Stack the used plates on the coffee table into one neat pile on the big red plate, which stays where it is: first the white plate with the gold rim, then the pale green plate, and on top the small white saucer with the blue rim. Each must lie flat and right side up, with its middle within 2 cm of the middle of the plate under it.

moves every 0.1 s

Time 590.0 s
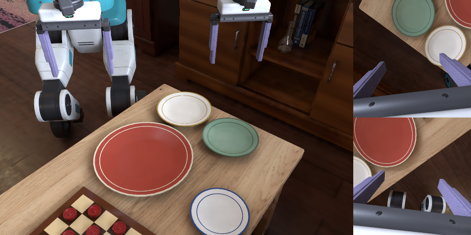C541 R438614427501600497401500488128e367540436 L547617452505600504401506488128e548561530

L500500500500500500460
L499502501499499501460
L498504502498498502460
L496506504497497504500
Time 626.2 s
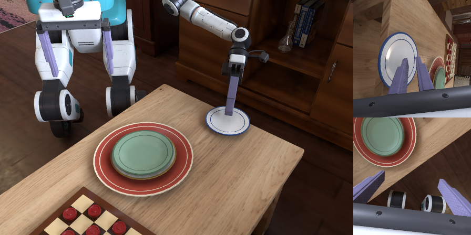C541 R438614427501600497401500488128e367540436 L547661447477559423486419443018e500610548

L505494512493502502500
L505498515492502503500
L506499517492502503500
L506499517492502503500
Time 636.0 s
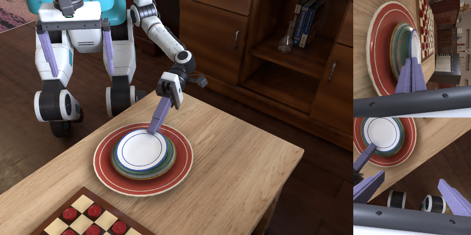C541 R438614427501600497401500488128e367540436 L488658418461542418483409461002e470618538

hold
hold
hold
hold
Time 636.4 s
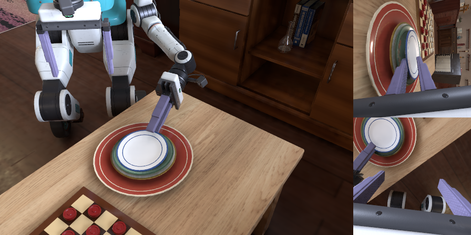C541 R438614427501600497401500488128e367540436 L488658418461542418483409461022e470618538

L500500500
hold
hold
L499501500504500499500
L499501500509500497500
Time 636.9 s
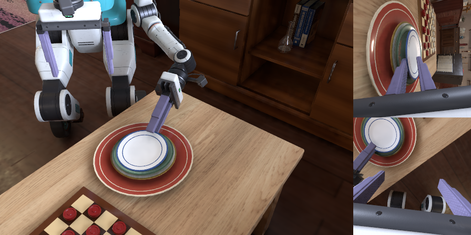C541 R438614427501600497401500488128e367540436 L488658418461546420482411457022e471618538

L499501499512500495500
L499502499513500494500
L499503500514500494500
L501502500514500494500
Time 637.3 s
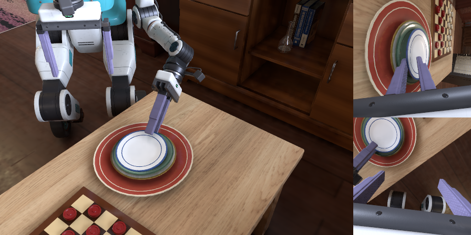C541 R438614427501600497401500488128e367540436 L488659418466565431475424440022e472619535

L501502500514500494500
L501501501513500494500
L501500502511500495500
L501500504509501496500
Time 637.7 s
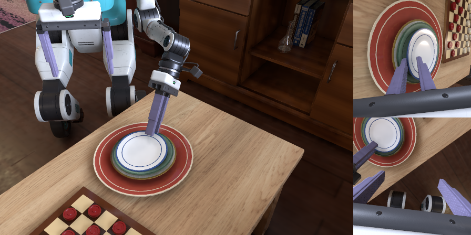C541 R438614427501600497401500488128e367540436 L488658418472579445469438428022e474619528

L502499505506500497500
L503498506505500498500
L503497508
L504497509502500499500
